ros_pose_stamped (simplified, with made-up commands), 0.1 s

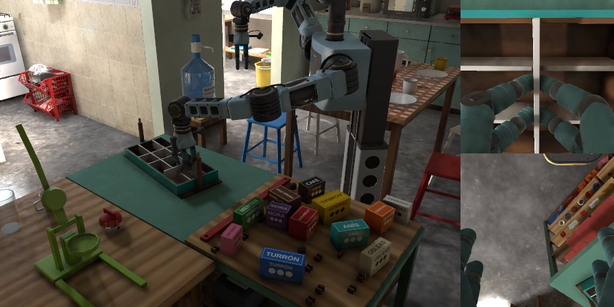R 385 -261 305, 0 0 -100, 0 100 0, 112, tips 19 -66 131, 19 66 131, -19 66 131, -19 -66 131. L 605 200 56, 0 -1 -100, -62 79 -1, 0, tips 18 6 131, 19 -8 131, -19 -8 130, -19 7 130. Base. Camera 432 1554 779, 1 -89 -45, -100 0 -2
right_pose: {position: {x: 0.3848, y: -0.2613, z: 0.3045}, orientation: {x: 0.000, y: -1.000, z: -0.001, w: 0.001}}
right_gripper: {position: 0.1117}
right_thumb: {thumb_x: 0.0186, thumb_y: -0.0659, thumb_z: 0.1312}
right_index: {index_x: 0.0186, index_y: 0.0657, index_z: 0.1312}
right_middle: {middle_x: -0.0186, middle_y: 0.0657, middle_z: 0.1312}
right_ring: {ring_x: -0.0186, ring_y: -0.0657, ring_z: 0.1312}
left_pose: {position: {x: 0.6048, y: 0.2002, z: 0.0557}, orientation: {x: -0.327, y: 0.945, z: -0.006, w: 0.001}}
left_gripper: {position: 0.0000}
left_thumb: {thumb_x: 0.0181, thumb_y: 0.0064, thumb_z: 0.1311}
left_index: {index_x: 0.0186, index_y: -0.0081, index_z: 0.1308}
left_middle: {middle_x: -0.0186, middle_y: -0.0078, middle_z: 0.1304}
left_ring: {ring_x: -0.0186, ring_y: 0.0069, ring_z: 0.1302}
base: {forward: 0.0000, left: 0.0000, turn_left: 0.000}

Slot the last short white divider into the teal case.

right_pose: {position: {x: 0.3849, y: -0.2613, z: 0.3045}, orientation: {x: 0.000, y: -1.000, z: -0.001, w: 0.001}}
left_pose: {position: {x: 0.6054, y: 0.2004, z: 0.0445}, orientation: {x: -0.327, y: 0.945, z: -0.003, w: 0.000}}
left_thumb: {thumb_x: 0.0180, thumb_y: -0.0142, thumb_z: 0.1198}
left_index: {index_x: 0.0196, index_y: 0.0243, index_z: 0.1082}
left_middle: {middle_x: -0.0176, middle_y: 0.0228, middle_z: 0.1097}
left_ring: {ring_x: -0.0176, ring_y: -0.0216, ring_z: 0.1111}
base: {forward: 0.0000, left: -0.0001, turn_left: 0.000}
